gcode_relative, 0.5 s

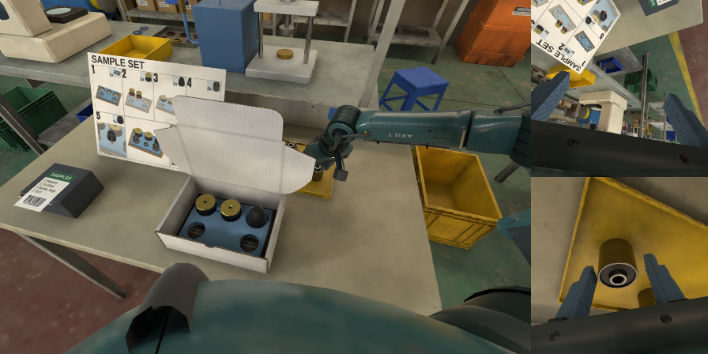R 521 -307 39, 30 2 -95, -5 100 0, 56. L 562 264 456, 60 18 -78, -27 96 1, 110. Base. Head -17 49. Camera 104 -23 550, 63 -20 -75, -30 -96 0

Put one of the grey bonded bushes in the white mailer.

T1 G91 G1 X2.0 Y0.6 Z-2.6 A-0.1 B-0.4 C0.0 S30.0
